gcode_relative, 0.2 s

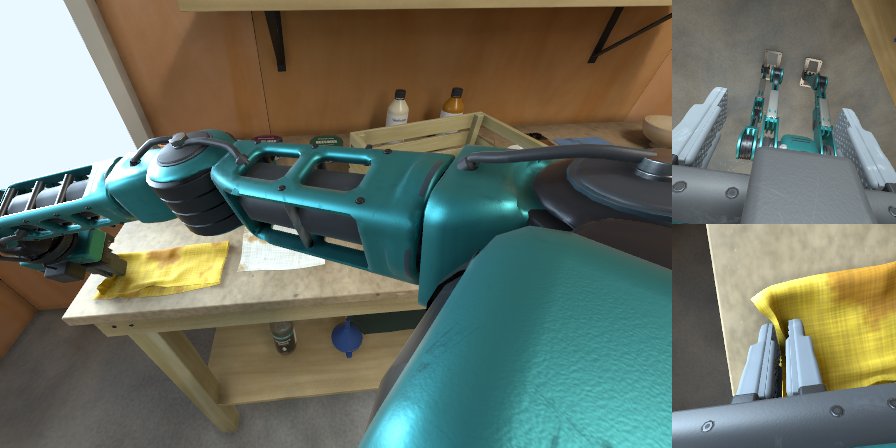R 633 -72 18, 25 -31 -92, -67 -74 6, 11. L 355 107 245, 0 0 -100, 0 -100 0, 94. Camera 93 -65 439, 47 -58 -67, -77 -64 0

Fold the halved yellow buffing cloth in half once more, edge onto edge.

T1 G91 G1 X-2.0 Y-2.2 Z0.2 A-0.6 B0.6 C-0.3 S7.5
